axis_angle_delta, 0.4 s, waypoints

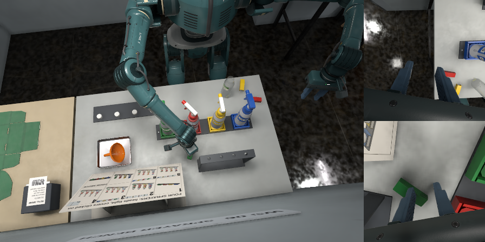R 527 -131 33, 0 0 -100, -89 -46 -1, 33. L 434 375 254, 14 -4 -99, -26 -97 0, 40. Base. Camera 749 -167 1021, -34 3 -94, 13 99 -1

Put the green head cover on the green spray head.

right position: -0.1 0.0 -0.2; rotation: -0.29 0.95 0.11 0.4; gripper: 3.2
left position: 0.0 0.0 0.0
base: 0.0 0.0 0.0
